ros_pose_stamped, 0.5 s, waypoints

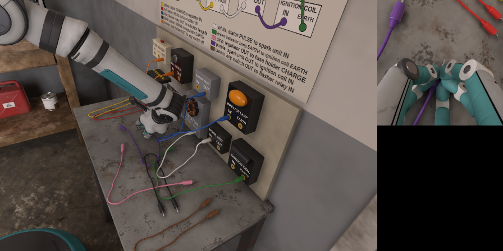R 632 -117 18, 15 67 -73, 88 -43 -21, 7, tips 0 -11 144, 10 -3 144, 6 8 144, -5 13 145, -12 -8 145. Base. Camera 216 -711 553, 59 55 -59, 71 -70 5
pose: {position: {x: 0.6322, y: -0.1167, z: 0.0181}, orientation: {x: -0.807, y: -0.459, z: -0.251, w: 0.273}}
gripper: {position: 0.0070}
thumb: {thumb_x: 0.0000, thumb_y: -0.0106, thumb_z: 0.1443}
index: {index_x: 0.0095, index_y: -0.0034, index_z: 0.1440}
middle: {middle_x: 0.0060, middle_y: 0.0079, middle_z: 0.1441}
ring: {ring_x: -0.0047, ring_y: 0.0131, ring_z: 0.1453}
little: {little_x: -0.0117, little_y: -0.0076, little_z: 0.1449}
base: {forward: 0.0000, left: 0.0000, turn_left: 0.000}

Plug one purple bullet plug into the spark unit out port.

pose: {position: {x: 0.6306, y: -0.1168, z: 0.0252}, orientation: {x: -0.807, y: -0.459, z: -0.251, w: 0.273}}
gripper: {position: 0.0000}
thumb: {thumb_x: 0.0000, thumb_y: -0.0060, thumb_z: 0.1414}
index: {index_x: 0.0015, index_y: -0.0009, index_z: 0.1392}
middle: {middle_x: 0.0009, middle_y: 0.0016, middle_z: 0.1395}
ring: {ring_x: -0.0013, ring_y: 0.0028, ring_z: 0.1394}
little: {little_x: -0.0026, little_y: -0.0010, little_z: 0.1392}
base: {forward: -0.0001, left: 0.0000, turn_left: 0.000}
